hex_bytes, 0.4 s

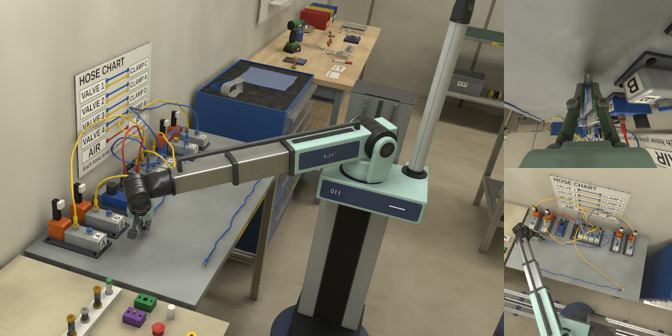R -229 984 1413, 3 86 50, -100 0 6, 11. Base. Camera 1020, 6 46 88, 99 -12 0

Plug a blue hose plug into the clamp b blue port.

A705D76647877F973EFF2800800800
